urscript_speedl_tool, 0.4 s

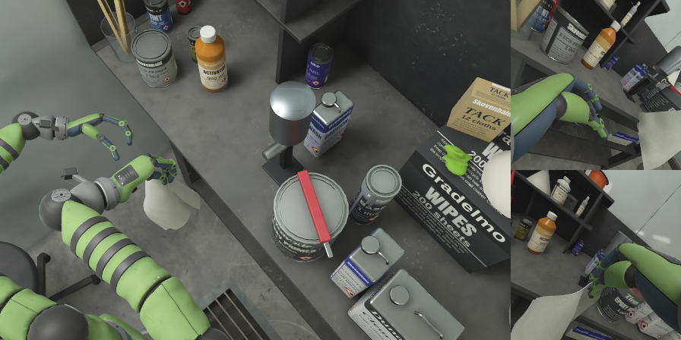R -201 956 381, 38 90 22, 69 -43 58, 0, tips 13 35 146, 24 45 145, 6 46 144. L -371 1152 549, 77 34 -54, -57 0 -82, 41, tips 15 -13 146, 23 -69 144, 6 -68 144. Camera 1182, 0 92 39, 100 0 0

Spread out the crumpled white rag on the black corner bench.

speedl(in_tool([0.001, 0.072, -0.084, -0.05, 0.32, -0.63]), a=5) # right
rq_move(255) # right
set_thumb([0.000, 0.000, 0.000]) # right
set_index([0.000, 0.000, 0.000]) # right
set_middle([0.000, 0.000, 0.000]) # right
speedl(in_tool([0.141, -0.001, 0.005, -0.22, -0.07, 0.10]), a=5) # left
rq_move(167) # left
set_thumb([0.000, 0.000, 0.000]) # left
set_index([0.000, 0.000, 0.000]) # left
set_middle([0.000, 0.000, 0.000]) # left
